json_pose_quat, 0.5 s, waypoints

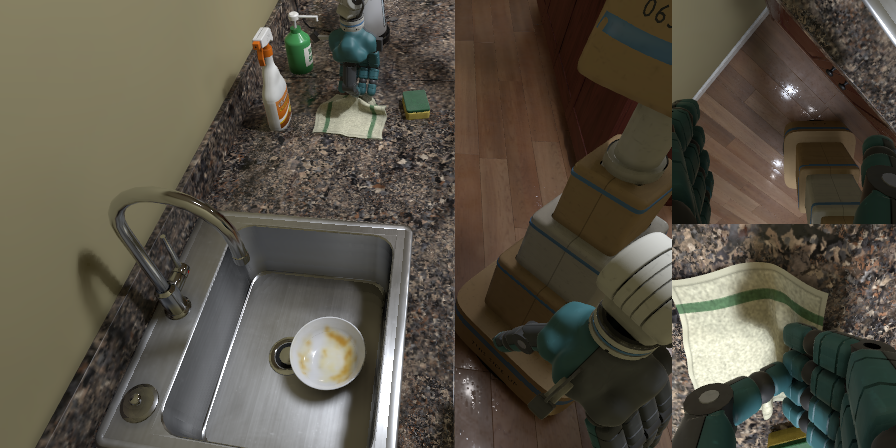R 349 -625 935, 0 0 -100, -80 -60 0, 0, tips 0 -6 175, 43 10 181, 14 10 181, -14 10 181, -43 10 181. L 652 242 1037, 0 0 -100, 0 -100 0, 156, tips 0 97 180, 43 -93 183, 14 -93 183, -14 -93 183, -43 -93 183. Camera 974 258 1650, -32 -56 -77, -81 58 -8
{"right": {"position": [0.349, -0.625, 0.935], "rotation": [0.002, -0.895, 0.447, 0.000], "gripper": 0.000, "thumb": [0.000, -0.006, 0.175], "index": [0.043, 0.010, 0.181], "middle": [0.014, 0.010, 0.181], "ring": [-0.014, 0.010, 0.181], "little": [-0.043, 0.010, 0.181]}, "left": {"position": [0.652, 0.242, 1.037], "rotation": [0.001, -1.000, 0.000, 0.001], "gripper": 0.156, "thumb": [0.000, 0.097, 0.180], "index": [0.043, -0.093, 0.183], "middle": [0.014, -0.093, 0.183], "ring": [-0.014, -0.093, 0.183], "little": [-0.043, -0.093, 0.183]}}

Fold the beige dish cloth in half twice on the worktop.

{"right": {"position": [0.354, -0.622, 0.941], "rotation": [0.003, -0.895, 0.447, 0.001], "thumb": [0.000, -0.012, 0.180], "index": [0.043, 0.010, 0.183], "middle": [0.014, 0.010, 0.183], "ring": [-0.014, 0.010, 0.183], "little": [-0.043, 0.010, 0.183]}, "left": {"rotation": [0.000, -1.000, 0.000, 0.000]}}
